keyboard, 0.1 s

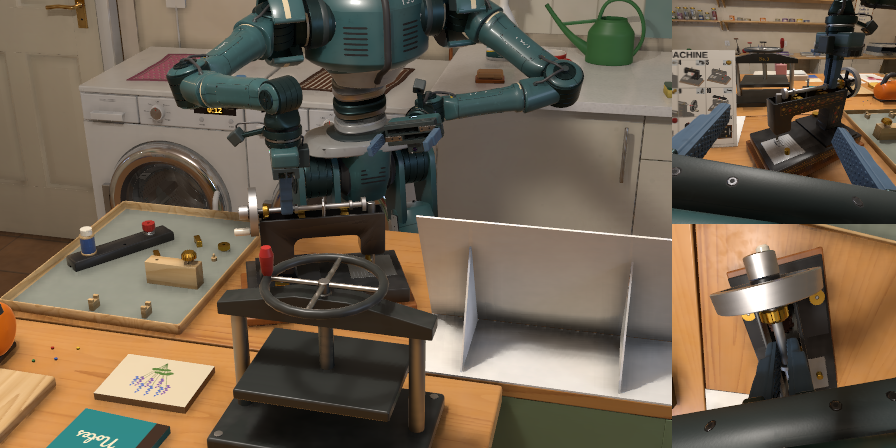R -109 691 1595, 0 100 0, -11 0 99, 9. L 109 659 1799, -37 6 -93, -90 21 38, 110. Base. Camera 888, -1 42 91, 100 3 0

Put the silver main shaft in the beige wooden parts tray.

R> r3 s1 x9
